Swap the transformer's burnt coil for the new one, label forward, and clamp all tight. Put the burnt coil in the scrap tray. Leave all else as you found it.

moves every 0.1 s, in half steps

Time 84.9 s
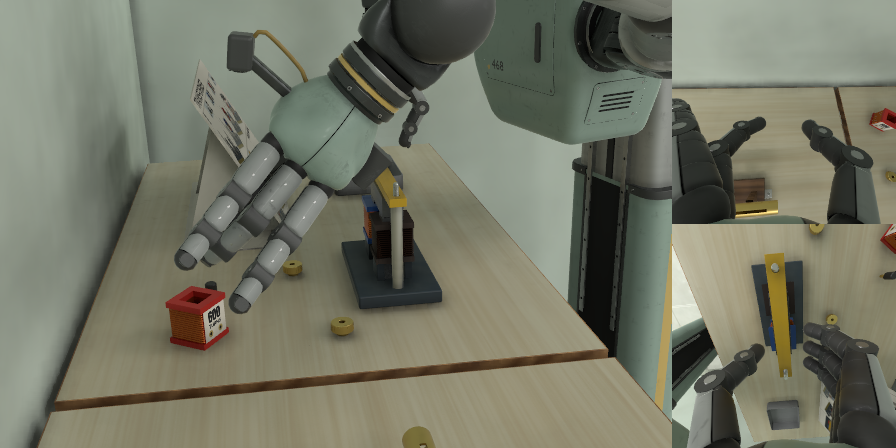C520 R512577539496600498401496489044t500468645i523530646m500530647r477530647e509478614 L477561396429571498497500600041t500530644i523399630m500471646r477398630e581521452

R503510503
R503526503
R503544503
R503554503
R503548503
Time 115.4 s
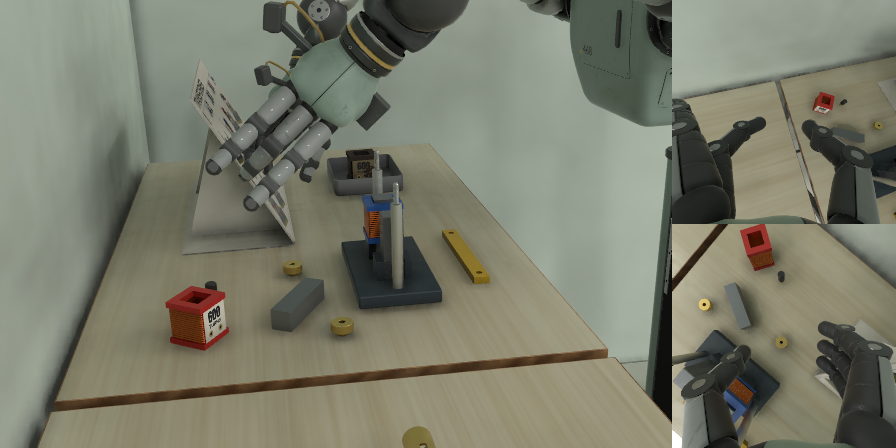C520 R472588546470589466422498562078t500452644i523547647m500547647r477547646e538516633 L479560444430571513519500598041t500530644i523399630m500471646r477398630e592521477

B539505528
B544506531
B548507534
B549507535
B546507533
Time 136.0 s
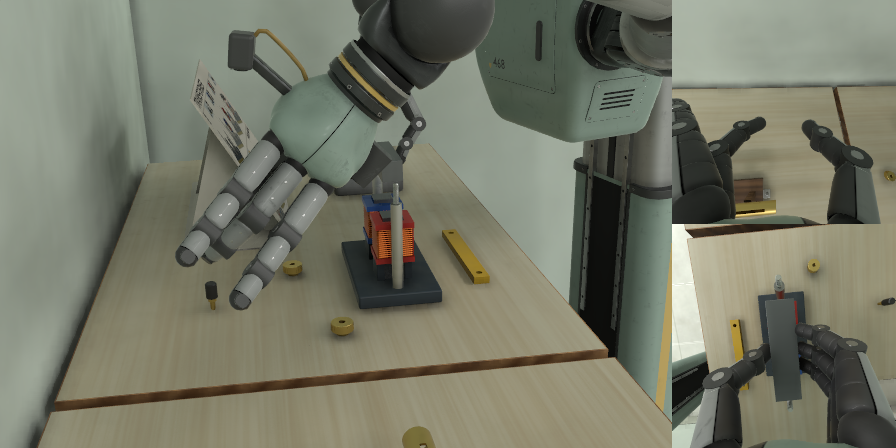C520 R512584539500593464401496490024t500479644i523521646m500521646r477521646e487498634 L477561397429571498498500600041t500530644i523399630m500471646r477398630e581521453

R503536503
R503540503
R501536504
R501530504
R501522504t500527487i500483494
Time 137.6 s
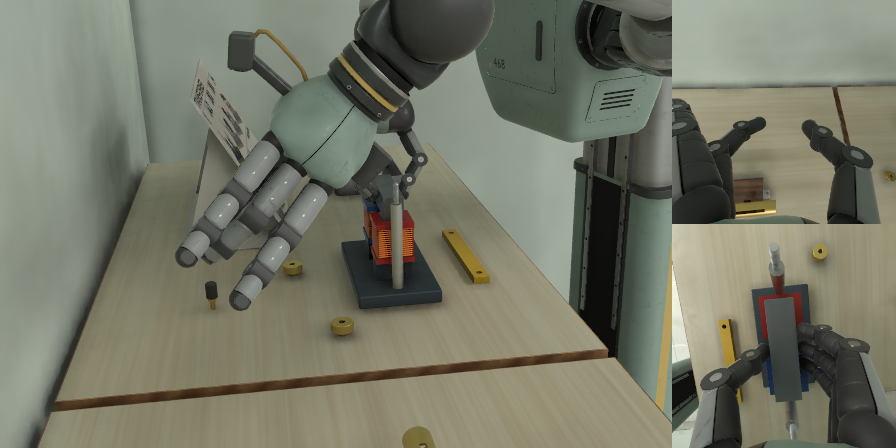C520 R512597539500593464400496491031t500476644i523524646m500524646r477524647e483506630 L477561397429571498498500600041t500530644i523399630m500471646r477398630e581521453

Rt500487500i500510500m500510500r500510500
Rt500489500i500509500m500509500r500509500
Rt500493500r500505500
hold
R500496503
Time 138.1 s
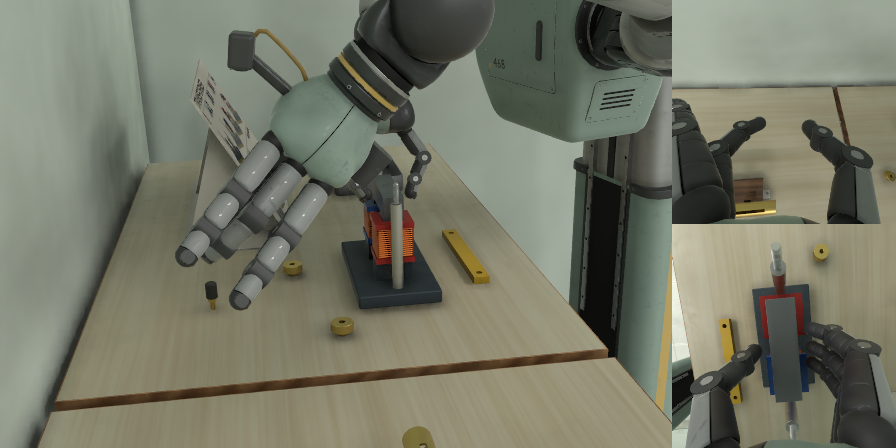C520 R512597539500593464401496490051t500465644i523533646m500534646r477533647e483506630 L477561397429571498498500600041t500530644i523399630m500471646r477398630e581521453

R500490503
R500480503
R503466503
R505454503t500501501i500498500m500499500r500498500
R518450508503500500500t500502500i500499500e520464501
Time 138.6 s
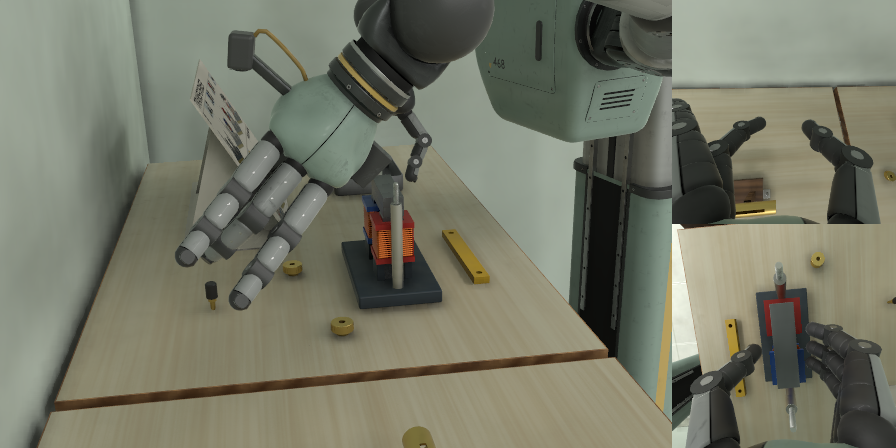C520 R513589539500593464401496490051t500465645i523533646m500534646r477533647e485503631 L477561397429571498498500600041t500530644i523399630m500471646r477398630e581521453

R535454515507500502500t500513498i500494499m500494499r500493499
R558470520513500502500t500502500i500498500m500497500r500498500
R575492524517500501500t500508499i500495500m500495500r500495500
R578522524520498504500t500497501i500501500m500500501r500501500
R574550525521498503500i500501500
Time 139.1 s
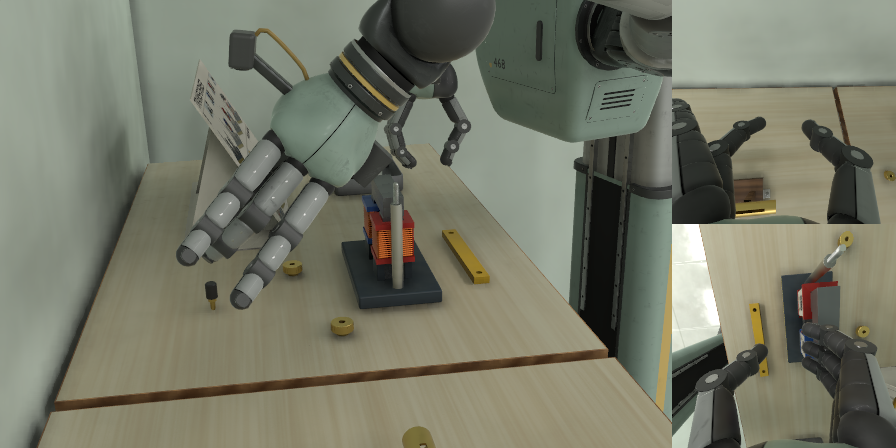C520 R530587545498597477401495489041t500471644i523529646m500529646r477529646e492494622 L477561397429571498498500600041t500530644i523399630m500471646r477398630e581521453

R564576521521498503500r500502500
R554592519521498503500
R547592517521498503500
R543580515518500502500
R531556510511500501500
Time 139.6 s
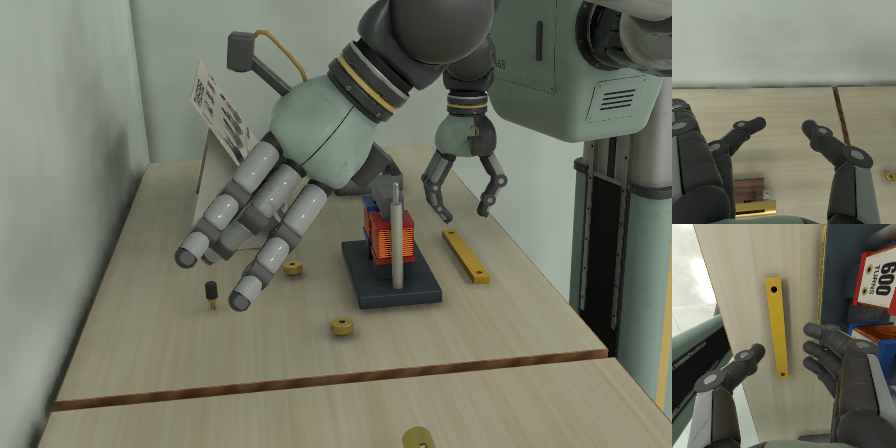C520 R543610549496600496401496487044t500469645i523530646m500530647r477530646e498502598 L477561397429571498498500600041t500530644i523399630m500471646r477398630e581521453

R519534510506500500500e515516468
R508514506503500500500
hold
hold
hold
R500512503
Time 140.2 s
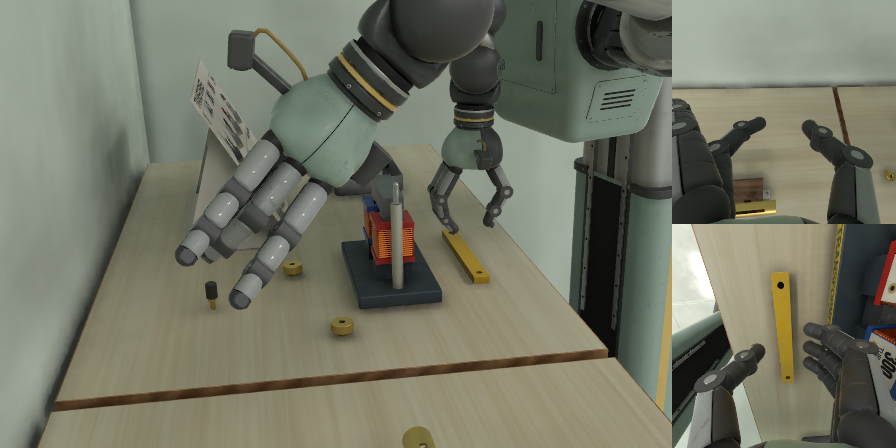C520 R545613549496600498401496487044t500469645i523530646m500530647r477530646e500504594 L477561397429571498498500600041t500530644i523399630m500471646r477398630e581521453

R500528503
R497544503
R497554503499502501500
R500552503
R501540501
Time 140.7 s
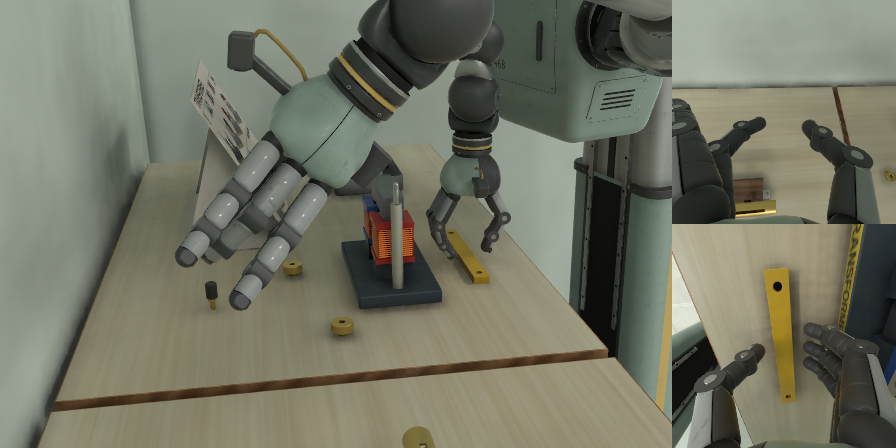C520 R544625549496600498401495488044t500469645i523530646m500530647r477530646e499512589 L477561397429571498498500600041t500530644i523399630m500471646r477398630e581521453

R501524504
R503512503t500501500i500499500m500498500r500499500
Rt500505500i500495500m500494499r500495500
R500508503500502500500t500507501i500492500m500491500r500492500
Rt500510501i500490500m500489500r500489500
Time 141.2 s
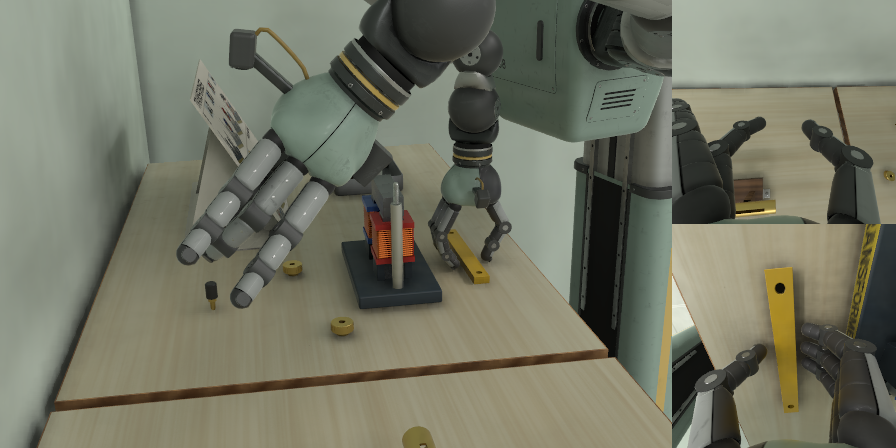C520 R545628549497600498401497488036t500472644i523527646m500525646r477526646e499514589 L477560398429571498498500600041t500530644i523399630m500471646r477398630e581521453

R497506503500500503500t500510501i500489500m500490500r500489500
Rt500511500i500496500m500499500r500495500
Rt500506500i500496500m500503500r500495500
Rt500506499i500497500m500504500r500499500
Rt500506500
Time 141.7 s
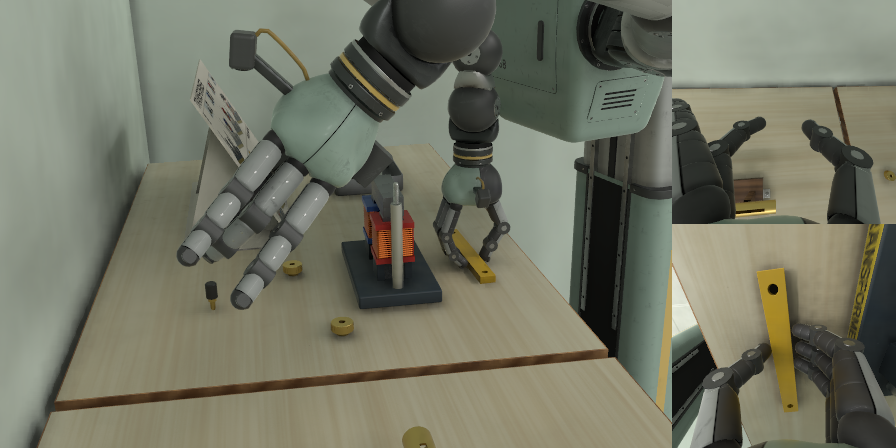C520 R545628549498600498401498488028t500476645i523517646m500521647r477518647e499514589 L477561398429571498498500600041t500530644i523399630m500471646r477398630e581521453

R493502504
R493492504
R497470503t500504498i500498499m500497499r500497499
R501448501t500510495i500493497m500494498r500492497
R503446503t500517492i500489496m500490497r500488496
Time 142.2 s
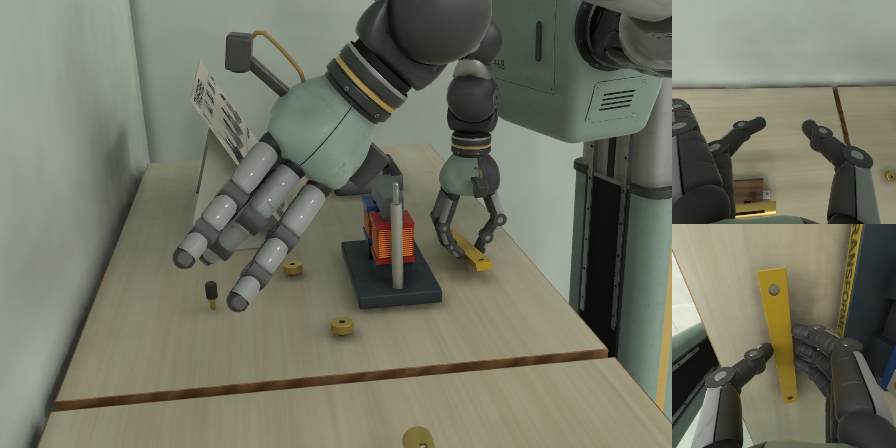C520 R544622549496600498401496488023t500480645i523517646m500520646r477516646e499510591 L477561397429571498498500600041t500530644i523399630m500471646r477398630e581521453

R503456503t500517493i500489496
R501474501t500515494m500493498r500493498
R500492503i500496499m500495499r500496499
Rt500489506i500508504m500503503r500508503 L501498504
hold
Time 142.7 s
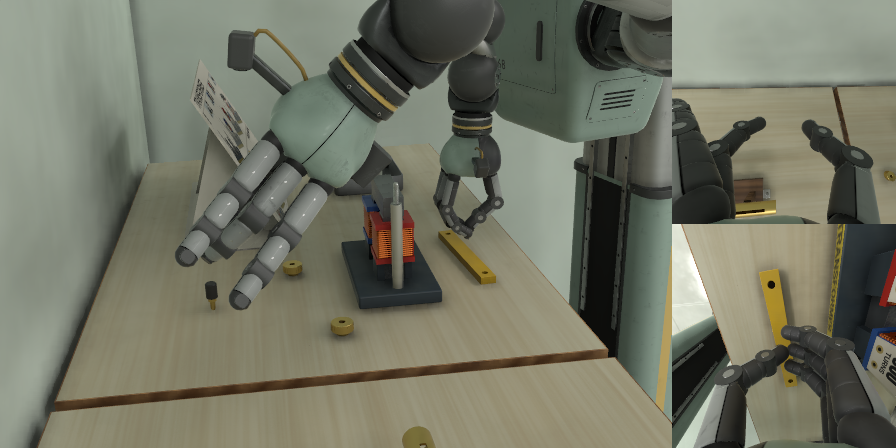C520 R544616549496600498401496488000t500495639i523507643m500512644r477507644e499506593 L477561397429571498498500600041t500530644i523399630m500471646r477398630e581521453

Rr500508503
hold
hold
hold
R501498501t500498500i500502500m500501500r500502500
R501496501500498500500t500495500i500505500m500505500r500505500
